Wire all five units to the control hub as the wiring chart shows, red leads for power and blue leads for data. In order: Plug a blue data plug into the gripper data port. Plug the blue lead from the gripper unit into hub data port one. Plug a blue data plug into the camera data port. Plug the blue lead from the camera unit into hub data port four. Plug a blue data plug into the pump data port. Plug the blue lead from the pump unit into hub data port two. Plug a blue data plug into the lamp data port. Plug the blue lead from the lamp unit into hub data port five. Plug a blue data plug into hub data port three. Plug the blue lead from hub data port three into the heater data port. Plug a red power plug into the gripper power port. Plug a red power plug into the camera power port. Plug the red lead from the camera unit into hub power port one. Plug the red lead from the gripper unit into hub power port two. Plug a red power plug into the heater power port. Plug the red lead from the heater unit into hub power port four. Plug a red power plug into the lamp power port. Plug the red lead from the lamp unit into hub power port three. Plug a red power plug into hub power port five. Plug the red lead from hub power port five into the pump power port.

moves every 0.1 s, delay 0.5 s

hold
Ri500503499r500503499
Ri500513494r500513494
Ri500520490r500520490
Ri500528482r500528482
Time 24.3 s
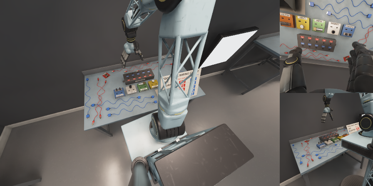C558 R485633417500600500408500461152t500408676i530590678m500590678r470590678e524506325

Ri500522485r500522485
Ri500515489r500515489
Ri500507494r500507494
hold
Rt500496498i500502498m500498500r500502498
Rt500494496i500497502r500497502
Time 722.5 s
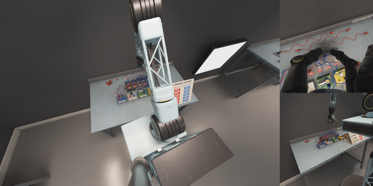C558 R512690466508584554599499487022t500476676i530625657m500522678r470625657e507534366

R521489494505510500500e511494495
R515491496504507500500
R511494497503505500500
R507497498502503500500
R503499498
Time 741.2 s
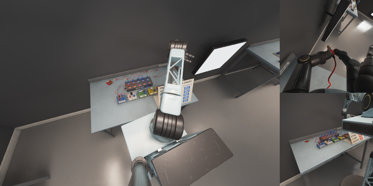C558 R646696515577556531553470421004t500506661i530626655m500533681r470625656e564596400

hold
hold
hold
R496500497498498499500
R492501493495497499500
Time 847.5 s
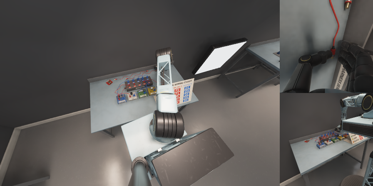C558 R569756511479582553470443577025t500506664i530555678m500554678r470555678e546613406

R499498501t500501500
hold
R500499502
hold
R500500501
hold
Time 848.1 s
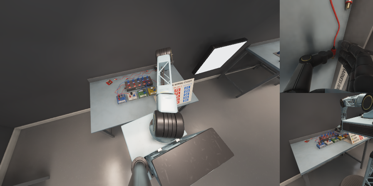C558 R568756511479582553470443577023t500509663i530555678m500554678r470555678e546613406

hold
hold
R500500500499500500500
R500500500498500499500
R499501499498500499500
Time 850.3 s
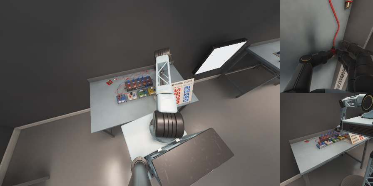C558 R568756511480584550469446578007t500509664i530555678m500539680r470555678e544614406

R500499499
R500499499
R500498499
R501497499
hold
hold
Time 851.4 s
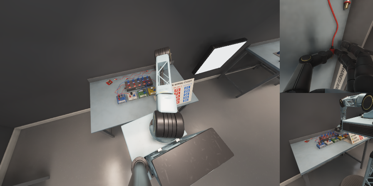C558 R569754511480584550469446579004t500507664i530555678m500535680r470555678e544612406

R511499485500495501500
R511499485500495501500
R512499484499495500500
R512499484499494500500
R512499484500493500500e509498498
R513500485500493500500
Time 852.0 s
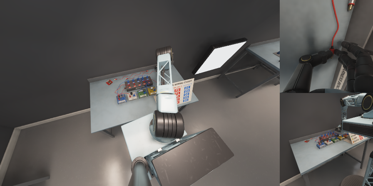C558 R571754508479584550467446578004t500507664i530555678m500535680r470555678e547610406

R514499486500493500500
R514499487500493500500
R514500486499493501500
R515500486499492501500
R515499486500492500500
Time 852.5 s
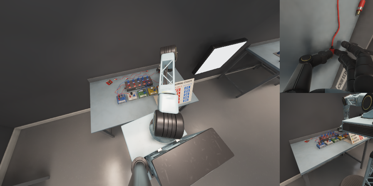C558 R577753499473584547458446573004t500507664i530555678m500535680r470555678e553607405

R514499487500492500500
R514500487500492500500
R514501487500492500500
R515500487500493500500e509504499
R515499487499493500500
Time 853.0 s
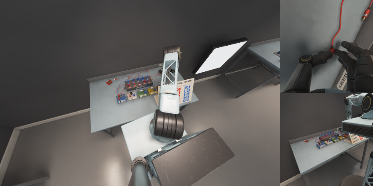C558 R584752492468584543450446568004t500507664i530555678m500535680r470555678e560606403

R513500488499492500500
R514501490500492501500
R516499494500492501500
R516500497500492500500
R515500501500492500500
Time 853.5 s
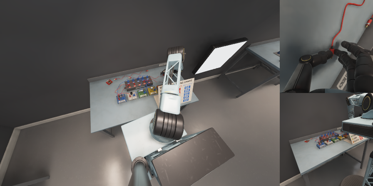C558 R591752485462584538440446560004t500507664i530555678m500535680r470555678e566607402

R516500505500492500500
R518500508500491500500
R517501510500491500500
R515501510500492500500
R514500509501493500500
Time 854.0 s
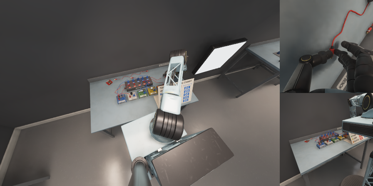C558 R600754479456584531432446550004t500507664i530555678m500535680r470555678e572613401

R512500508501494500500
R508500506500496500500
R503500503500498500500
hold
hold
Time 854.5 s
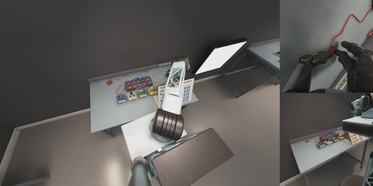C558 R609754483452585524425447538004t500507664i530555678m500535680r470555678e580626398

hold
hold
R500501500
hold
R500502500
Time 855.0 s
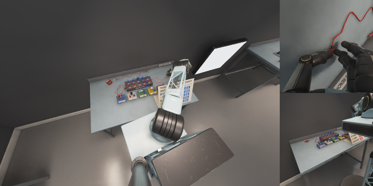C558 R612754486451585520422447533004t500507664i530555678m500535680r470555678e584633396

hold
hold
R500500500
hold
hold
hold
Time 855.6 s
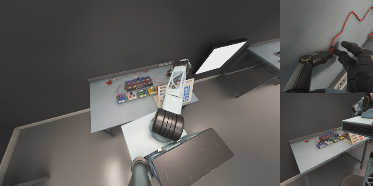C558 R612754486451584521422446533004t500507664i530555678m500535680r470555678e584634396

Rt500499500i500512500m500512500r500513500
Rt500499500i500508501m500517501r500509501
Rt500500501i500517498m500517501r500517498
Rt500501500i500517497m500514499r500517497
Rt500501500i500517497m500508498r500517497
Ri500517496m500503498r500517496
Ri500517495m500500498r500517495
Ri500516494r500517494
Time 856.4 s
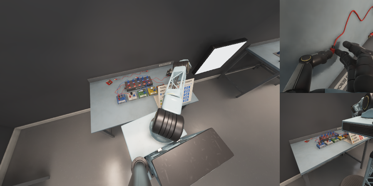C558 R612755486451584521422446533012t500507664i530562679m500542681r470563679e585634396

Ri500513496r500513495
Ri500509497r500510496
Ri500507498r500507497
Ri500506498r500506498
Ri500506498r500505498
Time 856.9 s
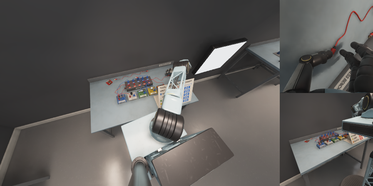C558 R612755486451584521422446533024t500508665i530586674m500555679r470587674e585634396

R500498499i500506498r500505499
R500496499i500506498r500505498
R501494499i500505498r500505498
R502491499i500505497r500505497
R502487499i500506497r500505498e497490502
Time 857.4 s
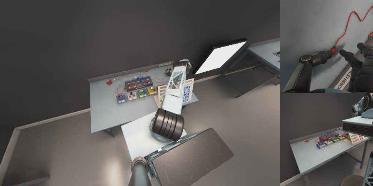C558 R612755486451584521422446533023t500508664i530601669m500554678r470603668e585634396

R501484500r500505498
R500483500i500504498r500504498
R500483499i500504498r500505497
R500484500i500504497r500506496
R499487500i500504497
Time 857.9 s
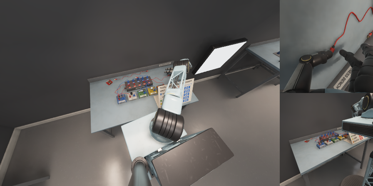C558 R613752485451584521422446533023t500508664i530610666m500554678r470611665e584632396

R499493500i500504497r500505496
Ri500503498r500505496
Rr500505496
Ri500502499
R500499500500501500500i500503498
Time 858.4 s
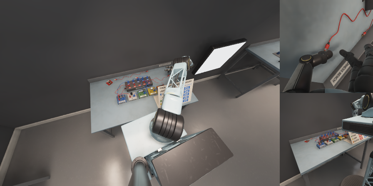C558 R613745485451584521422446533023t500508664i530618662m500554678r470619661e583625397

R502497504500506500500i500503498
R502495508499511500500i500503498
R502494508498514499500
R502494508498515499500
R503493508498515499500
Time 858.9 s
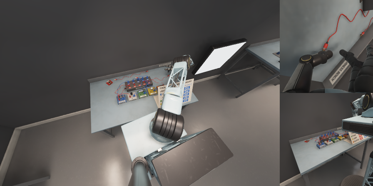C558 R613743485451584521422446533023t500508664i530622659m500554678r470626655e582623397

R503494507498515499500
R502493508499515499500
R501493508499515500500
R502493506499515500500e487488503
R502493506499515500500
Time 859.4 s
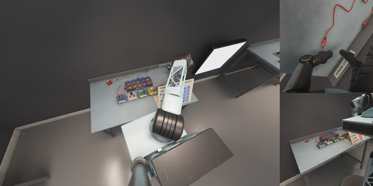C558 R614741489456585528430448549023t500508664i530626655m500554678r470626655e580618398

R500493506499516500500
R501493505499516500500
R501494504499516500500
R500494504499517501500
R500493504499517501500
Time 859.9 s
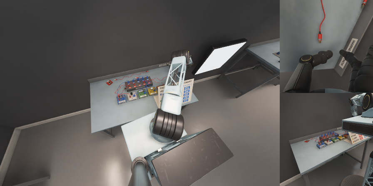C558 R616737493465586537447449568023t500508664i530626656m500554678r470626655e575610399

R501494502499517501500
R500495503499517501500
R499495503500518501500e482490503
R499496502500518501500
R499496501500518501500
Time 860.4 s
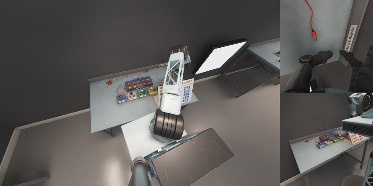C558 R616734496475587543467450580023t500508664i530626656m500554678r470626655e568603400

R500496501500518501500
R499496501500518501500
R498497501501518501500
R498498501501519501500
R498498501501519501500
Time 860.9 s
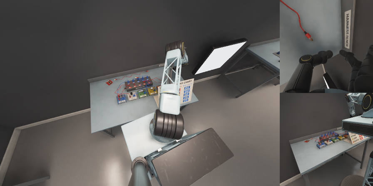C558 R617731498489587549500451587023t500508664i530626656m500554678r470626655e561597401

R499498501502518501500e481497502
R498499501503518501500
R498500500503519501500
R497500501503519501500
R497500501503518501500
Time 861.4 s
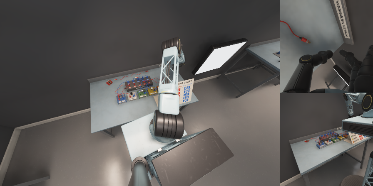C558 R617730498502586551528451582023t500508664i530626656m500554678r470626655e554593402

R497502502504518500500
R497502502504518500500e484504502
R497503502505518501500
R497502503505517501500
R497503502505517500500
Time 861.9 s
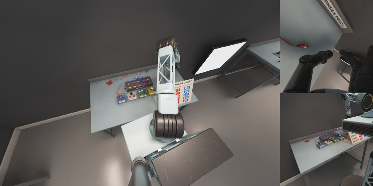C558 R616729499519584551558449563023t500508664i530626656m500554678r470626655e545592403

R497503503506517500500
R496505503507517500500e504502501
R496505503507516500500e514500500
R497505504507516500500
R495506503507516500500
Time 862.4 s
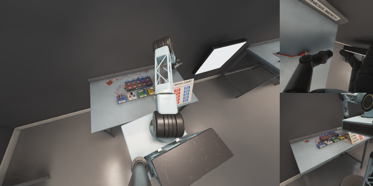C558 R615731500534580549576446536023t500508664i530626656m500554678r470626655e539593403

R494506503508515500500
R493507502508515500500
R495506502508514499500
R495506502508514499500
R493508502508514499500
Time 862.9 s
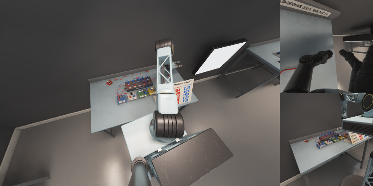C558 R614733501547575546583444508023t500508664i530626656m500554678r470626655e542595404

R493507502509513499500
R494508500509512499500
R494507500509512499500
R494507499508512499500
R494507499508512499500
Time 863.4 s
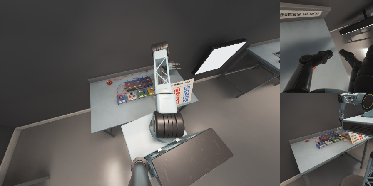C558 R611736502560568541580446474023t500508664i530626656m500554678r470626655e536602405

R494508497509512499500
R493508497509511499500
R493508497508511499500
R493508496508511499500
R494508496508510499500
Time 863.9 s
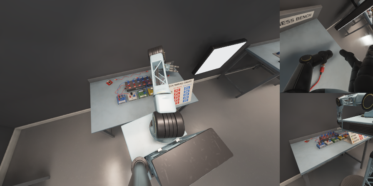C558 R609740503570561537570451448023t500508664i530626656m500554678r470626655e531611406

R493507495508510498500
R493506495509510498500
R493508493509510498500
R493507493508510498500
R493508493507509499500
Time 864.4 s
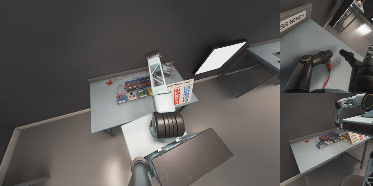C558 R606744501577556530557460429023t500508664i530626656m500554678r470626655e526620407

R496504496505505499500
hold
hold
R500500500
hold
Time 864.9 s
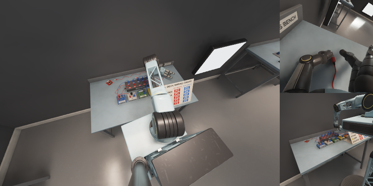C558 R602748497584549523540472413023t500508664i530626656m500554678r470626655e522629406

R500502499501501501500
R501504498
R503507497502502502500
R503509496503502503500
R503509495502502502500
R502509496502501502500
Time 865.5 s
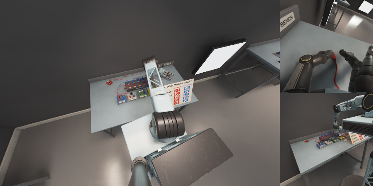C558 R601749496586547521536476410023t500508664i530626656m500554678r470626655e521631406

R501508498
R501506498
hold
R500501500
hold
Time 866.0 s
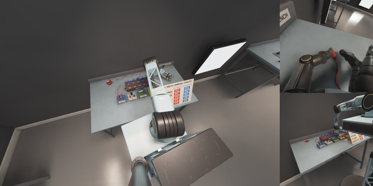C558 R602753495585549520533480408023t500508664i530626656m500554678r470626655e523633406

hold
R500500499
R500501499
hold
hold
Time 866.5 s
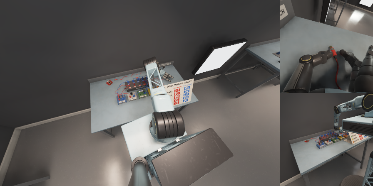C558 R602756494584550521533482408023t500508664i530626656m500554678r470626655e523634406

hold
Rm500485500
Rm500488501
Rm500488501
Rm500489501
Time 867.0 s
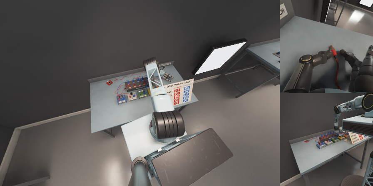C558 R602756494584550521533482408023t500508664i530626656m500554678r470626655e523635406

Rm500489500
Rm500488500
Rm500489499
hold
Rm500491499
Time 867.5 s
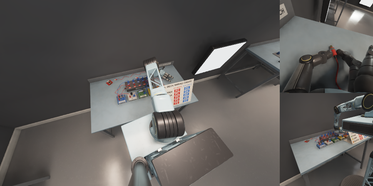C558 R602756494584550521533482408011t500508664i530626656m500542679r470626655e523635406

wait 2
R500501500t500510491m500490499
Rt500514487
Rt500517483
Rt500516484
Rt500513489
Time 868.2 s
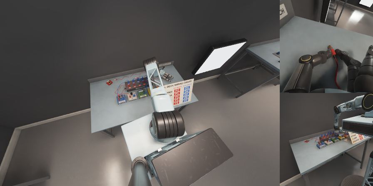C558 R602756494584550520533482408008t500506665i530626656m500538681r470626655e523635406

Rt500506497
hold
hold
Rt500488510
Rt500482513
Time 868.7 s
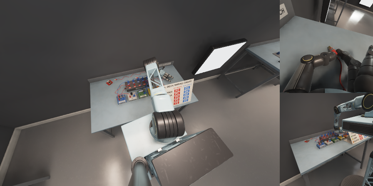C558 R602756494584550520533482408000t500519653i530626656m500542682r470626655e523635406

Rt500484511
Rt500487506
Rt500489502
Rt500489501m500495499
R501502501t500493500m500494499
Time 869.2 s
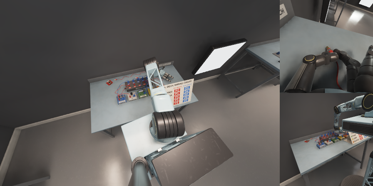C558 R602756494584550520533481408000t500521652i530626656m500532680r470626655e523635406

Rt500500496m500492499
R500500501t500509492m500492499
R500498500t500512497
R500497500
R500500500500500500500t500503502m500496499
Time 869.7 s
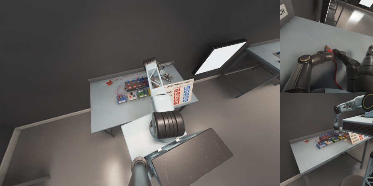C558 R602756494584550520533481408000t500510653i530626656m500530680r470626655e523634406

Rt500500502
Rt500498502
hold
hold
R500499500
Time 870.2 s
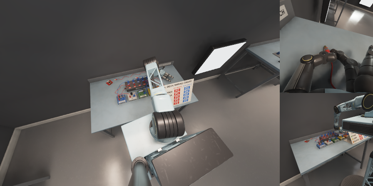C558 R602755494584550520533482408000t500517649i530626656m500523679r470626655e523633406

R500497500
R499494501
R499492502
R498491503m500499500
R497491503
R496493504
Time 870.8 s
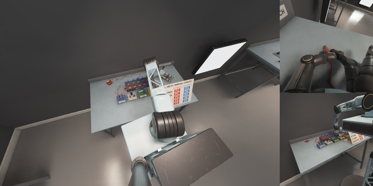C558 R602755493584550520533481408000t500516650i530626656m500522679r470626655e523634406

R496495504
hold
R499499501
hold
hold
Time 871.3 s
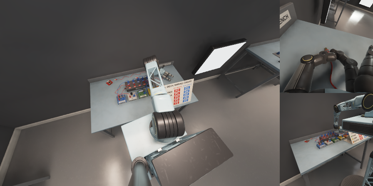C558 R601751495584550520533481408000t500516650i530626656m500522679r470626655e523630406

Rt500497504m500508499
Rm500511500
Rm500511500
Rm500513501
Rm500513500
Rm500512500
Rm500512499
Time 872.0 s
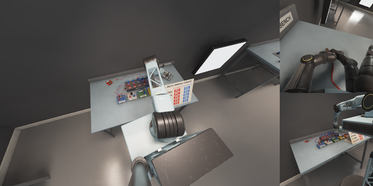C558 R600750496584550520533481408000t500516650i530626656m500522679r470626655e523630406

Rm500512499
Rm500510499
hold
hold
hold
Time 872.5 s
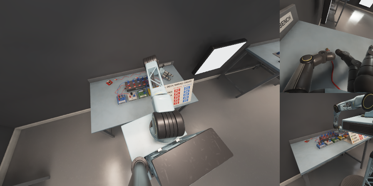C558 R600750496584550520533481408005t500514654i530626656m500542679r470626655e523630406

Rt500495504
hold
hold
hold
hold
hold
